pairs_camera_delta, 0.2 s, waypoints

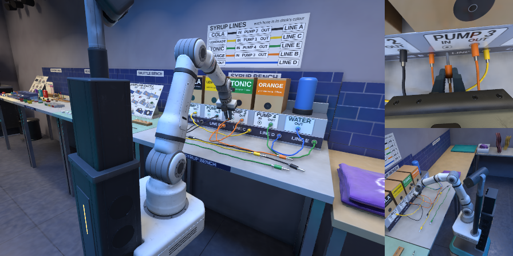R 220 -65 1143, 24 74 63, 84 17 -52, 14. Base. Camera 348, 4 -96 -27

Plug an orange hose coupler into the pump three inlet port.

position x=+1 y=+6 z=+2 rotation rx=+0.1 ry=+0.1 rz=-0.2 grip=-14 | base forward=+1 left=+0 turn_left=+0.0
